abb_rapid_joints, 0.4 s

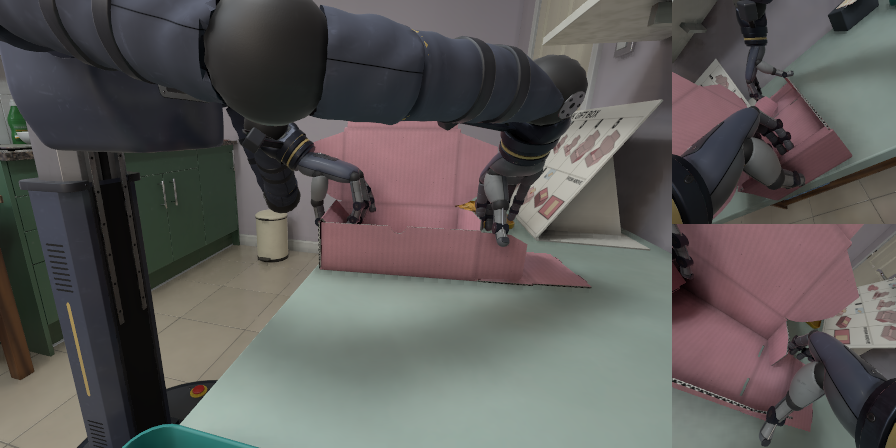R joints 72 8 -73 52 -83 67 124, 613 41 859, 0 -1 -100, -2 100 -1, 96, tips 14 -31 110, 21 94 126, 4 100 126, -13 97 122, -28 97 106. L joints 14 15 -59 135 -26 -102 52, 392 34 855, 27 1 -96, -96 -1 -27, 33, tips 17 0 124, 23 -47 119, 5 -48 124, -11 -44 116, -28 -83 109. Torso joints 654. Base. Camera 496 -507 1011, -22 94 -27, 97 24 1
T_ROB_R: MoveAbsJ [72.5,8.2,-73.1,52.3,-82.8,67.4,124.5], vmax, fine, tool0;
T_ROB_R: g_MoveTo 96.0;
T_ROB_R: Set_thumb [14.1,-31.4,110.1];
T_ROB_R: Set_index [20.7,94.4,126.4];
T_ROB_R: Set_middle [4.1,99.7,125.7];
T_ROB_R: Set_ring [-12.5,96.8,121.9];
T_ROB_R: Set_little [-27.7,97.0,106.2];
T_ROB_L: MoveAbsJ [14.5,15.1,-59.5,134.9,-26.3,-101.6,52.3], vmax, fine, tool0;
T_ROB_L: g_MoveTo 32.7;
T_ROB_L: Set_thumb [17.1,0.1,124.4];
T_ROB_L: Set_index [22.9,-46.9,119.1];
T_ROB_L: Set_middle [5.3,-48.3,124.2];
T_ROB_L: Set_ring [-11.2,-43.7,115.8];
T_ROB_L: Set_little [-27.9,-83.0,109.4];
Set_torso [654.3];
Set_base [0.0,0.0,0.0];

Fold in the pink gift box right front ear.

T_ROB_R: MoveAbsJ [72.3,8.3,-73.1,52.4,-82.8,67.3,124.4], vmax, fine, tool0;
T_ROB_R: Set_thumb [15.2,-30.2,111.0];
T_ROB_R: Set_index [21.4,94.7,126.2];
T_ROB_R: Set_middle [4.1,99.8,125.7];
T_ROB_R: Set_ring [-12.6,95.5,121.9];
T_ROB_R: Set_little [-27.7,95.9,106.7];
T_ROB_L: MoveAbsJ [14.4,15.2,-59.6,134.7,-26.5,-101.3,52.5], vmax, fine, tool0;
T_ROB_L: g_MoveTo 48.6;
T_ROB_L: Set_thumb [12.9,8.8,123.5];
T_ROB_L: Set_index [23.0,-54.7,119.1];
T_ROB_L: Set_middle [6.3,-56.3,124.2];
T_ROB_L: Set_ring [-10.3,-58.7,122.3];
T_ROB_L: Set_little [-27.7,-82.3,109.3];
Set_base [0.2,0.0,0.0];
